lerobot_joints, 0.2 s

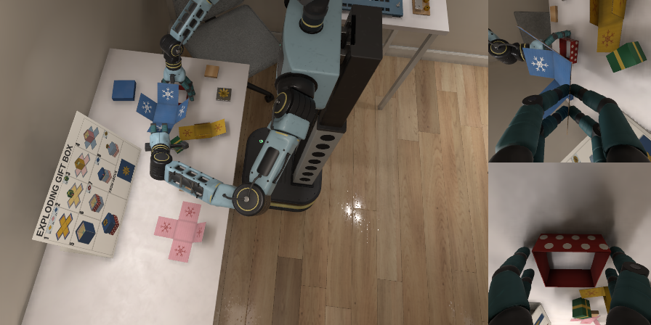R joints 80 16 -114 69 -74 47 43, 512 -14 825, -1 32 -95, -100 -5 -1, 112, tips 19 -65 131, 19 64 131, -19 64 131, -19 -64 131. L joints 31 67 -45 95 124 -50 -83, 507 220 960, 29 -79 -54, -4 55 -83, 0, tips 19 6 130, 19 -5 131, -19 -7 130, -19 4 131. Torso joints 753. Base. Camera 165 760 2118, 3 -37 -93, -99 -13 2
{"right_j1.pos": 79.7, "right_j2.pos": 16.0, "right_j3.pos": -114.4, "right_j4.pos": 68.6, "right_j5.pos": -74.3, "right_j6.pos": 46.7, "right_j7.pos": 42.6, "right_grip.pos": 100, "right_thumb_x.pos": 18.9, "right_thumb_y.pos": -64.6, "right_thumb_z.pos": 131.2, "right_index_x.pos": 18.6, "right_index_y.pos": 64.4, "right_index_z.pos": 131.1, "right_middle_x.pos": -18.6, "right_middle_y.pos": 64.3, "right_middle_z.pos": 131.3, "right_ring_x.pos": -18.6, "right_ring_y.pos": -64.0, "right_ring_z.pos": 131.1, "left_j1.pos": 30.9, "left_j2.pos": 66.5, "left_j3.pos": -45.4, "left_j4.pos": 95.2, "left_j5.pos": 123.9, "left_j6.pos": -49.6, "left_j7.pos": -82.5, "left_grip.pos": 0, "left_thumb_x.pos": 19.4, "left_thumb_y.pos": 5.9, "left_thumb_z.pos": 130.4, "left_index_x.pos": 18.6, "left_index_y.pos": -5.1, "left_index_z.pos": 131.2, "left_middle_x.pos": -18.6, "left_middle_y.pos": -7.1, "left_middle_z.pos": 130.2, "left_ring_x.pos": -18.6, "left_ring_y.pos": 4.0, "left_ring_z.pos": 130.8, "t1.pos": 752.8, "forward.pos": 0.0, "left.pos": 0.0, "turn_left.pos": 0.0}

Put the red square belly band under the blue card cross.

{"right_j1.pos": 81.1, "right_j2.pos": 22.0, "right_j3.pos": -114.4, "right_j4.pos": 72.9, "right_j5.pos": -74.1, "right_j6.pos": 47.2, "right_j7.pos": 40.3, "right_grip.pos": 100, "right_thumb_x.pos": 18.8, "right_thumb_y.pos": -65.2, "right_thumb_z.pos": 130.8, "right_index_x.pos": 18.6, "right_index_y.pos": 64.5, "right_index_z.pos": 130.8, "right_middle_x.pos": -18.6, "right_middle_y.pos": 64.6, "right_middle_z.pos": 131.2, "right_ring_x.pos": -18.6, "right_ring_y.pos": -63.9, "right_ring_z.pos": 131.2, "left_j1.pos": 30.9, "left_j2.pos": 66.5, "left_j3.pos": -45.4, "left_j4.pos": 95.3, "left_j5.pos": 123.9, "left_j6.pos": -49.6, "left_j7.pos": -82.5, "left_grip.pos": 0, "left_thumb_x.pos": 19.3, "left_thumb_y.pos": -7.1, "left_thumb_z.pos": 123.6, "left_index_x.pos": 17.6, "left_index_y.pos": 17.9, "left_index_z.pos": 118.1, "left_middle_x.pos": -19.6, "left_middle_y.pos": 12.9, "left_middle_z.pos": 118.6, "left_ring_x.pos": -19.6, "left_ring_y.pos": -17.0, "left_ring_z.pos": 118.8, "t1.pos": 752.8, "forward.pos": -0.1, "left.pos": 0.0, "turn_left.pos": 0.0}
